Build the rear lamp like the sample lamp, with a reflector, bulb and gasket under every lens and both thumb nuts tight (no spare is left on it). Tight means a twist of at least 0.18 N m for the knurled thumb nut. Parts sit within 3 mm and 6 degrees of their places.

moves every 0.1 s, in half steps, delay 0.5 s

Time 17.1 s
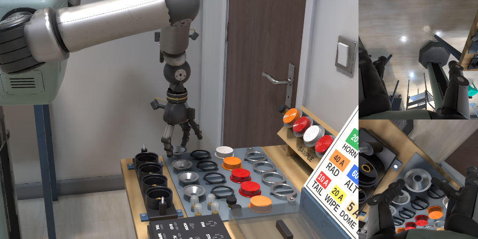C522 R497649577500600500555500584054t500462645i523594636m500534647r477594636e495536514 L491614652500600500510500401126t500576645i523400631m500426647r477400631e433523694

R428496434e497490456
R436516446e500502472
R452532463e505518490
R473534482
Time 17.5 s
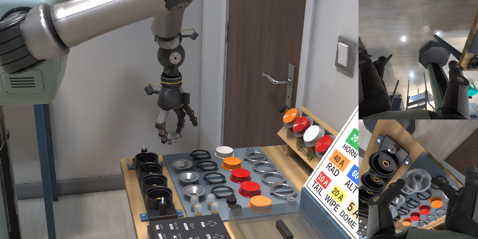C522 R490639571501600500555500584054t500462645i523594636m500534647r477594636e493528508 L491614652500600500510500401126t500576645i523400631m500426647r477400631e433523694

R488530493
R496522496500500502500
R498512498
R498506498
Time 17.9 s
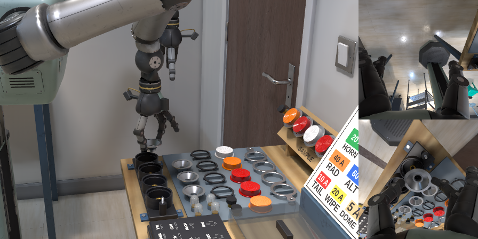C522 R477642560501600500555499584054t500462645i523594636m500534647r477594636e493529501 L491614652500600500510500401126t500576645i523400631m500426647r477400631e433523694

R496504498
hold
hold
hold
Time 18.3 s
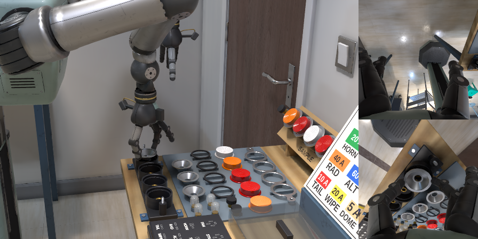C522 R476647560500600500555500584054t500462645i523594636m500534647r477594636e494533502 L491614652500600500510500401126t500576645i523400631m500426647r477400631e433523694

hold
R500498498
hold
R500498498
hold
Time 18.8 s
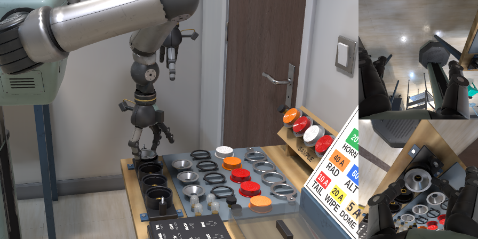C522 R475647560500600500555500584054t500462645i523594636m500534647r477594636e495533502 L491614652500600500510500401126t500576645i523400631m500426647r477400631e433523694

hold
R498498498
hold
Rt500503500m500497500
Rt500501500m500499500
Rt500499500m500501500
hold
Rt500499500m500501500
Rt500498500m500501500
Rt500496500m500503500
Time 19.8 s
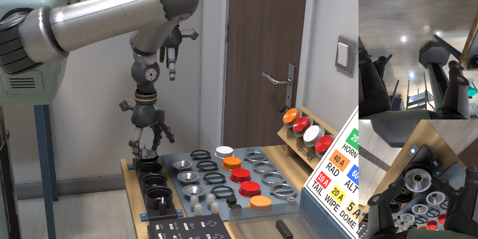C522 R476647560500600500555500584054t500462645i523594636m500534647r477594636e495533502 L491614652500600500510500401126t500576645i523400631m500426647r477400631e433523694

Rt500493500i500503498m500507500r500503498
Rt500494500i500506496m500507500r500506496
Rt500496500i500507495r500507495
Ri500505496r500505496
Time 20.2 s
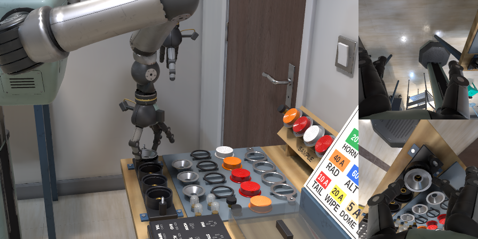C522 R476647560500600500555500584057t500461645i523594636m500536647r477594636e495533502 L491614652500600500510500401126t500576645i523400631m500426647r477400631e433523694

Ri500503497r500503497
R500494498m500501500
R510472497
R526452496i500504497r500504497
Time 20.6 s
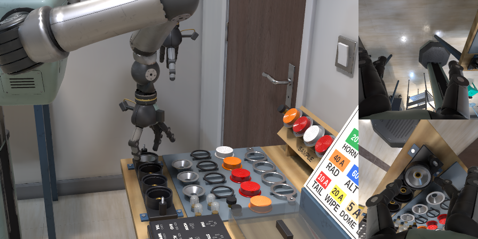C522 R476647560500600500555500584069t500455645i523600632m500542647r477600632e495533502 L491614652500600500510500401126t500576645i523400631m500426647r477400631e433523694

R556462497i500504496r500504496e491472477
R582486495e495490482
R592500494i500501499r500501499e499504488
R586508495e504512494
R558524496500500498500
